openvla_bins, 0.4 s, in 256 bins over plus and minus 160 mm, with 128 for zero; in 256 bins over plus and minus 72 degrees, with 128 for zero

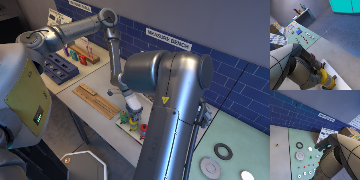R 129 88 462, -1 70 72, 99 -11 12, 104, tips 9 -10 133, 25 112 135, 7 113 135, -11 113 131. L -9 158 899, 1 73 68, -63 -52 57, 12, tips 16 -34 134, 26 -62 135, 7 -62 135, -12 -47 60. Base. Camera 892, 1 -70 -72

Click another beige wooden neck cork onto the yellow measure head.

128 128 128 128 128 128 255 128 128 128 128 128 128 128 128 128 128 128 128 128 130 130 128 128 128 0 129 139 133 130 122 131 129 123 131 128 128 128 128 128 128
